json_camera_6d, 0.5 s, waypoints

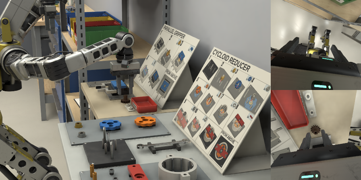R -41 4 1817, 1 96 29, -97 8 -24, 36. L -418 -299 2214, 1 96 29, 38 27 -88, 110. Base. Camera 584, -1 -96 -29
{"right": {"position": [-0.041, 0.004, 1.817], "rotation": [0.253, 0.282, -0.926, -0.967, 0.081, -0.240], "gripper": 0.036}, "left": {"position": [-0.418, -0.299, 2.214], "rotation": [0.925, -0.120, 0.362, 0.381, 0.268, -0.885], "gripper": 0.110}, "base": [0.000, 0.000, 0.000]}

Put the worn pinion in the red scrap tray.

{"right": {"position": [-0.041, 0.025, 1.822], "rotation": [0.245, 0.282, -0.928, -0.970, 0.078, -0.232], "gripper": 0.027}, "left": {"position": [-0.418, -0.299, 2.214], "rotation": [0.925, -0.120, 0.362, 0.381, 0.268, -0.885], "gripper": 0.110}, "base": [0.000, 0.000, 0.000]}
